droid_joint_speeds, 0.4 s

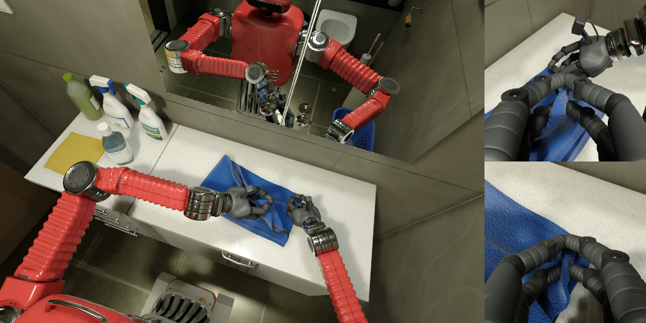R joints 79 71 -70 106 -104 44 -83, 649 -336 37, 69 33 -64, 47 -88 5, 0, tips 18 -4 147, 18 5 148, -18 8 145, -18 -9 145. L joints 106 8 -82 97 -116 52 -46, 548 -224 181, 46 -69 -56, -83 -56 0, 0, tips 19 4 147, 18 -6 148, -18 -9 148, -18 7 148. Torso joints 314. Camera 257 -206 922, 48 11 -87, 32 -95 5

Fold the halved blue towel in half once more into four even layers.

[0.01, 0.00, 0.01, -0.04, 0.05, 0.01, -0.06, 0.96, 0.000, -0.051, 0.018, 0.000, 0.068, 0.029, 0.000, 0.052, 0.025, 0.000, -0.053, 0.025, 0.00, 0.00, 0.00, 0.00, 0.00, 0.00, 0.00, 1.00, 0.000, 0.000, 0.000, 0.000, 0.000, 0.000, 0.000, 0.000, 0.000, 0.000, 0.000, 0.000, 0.000]
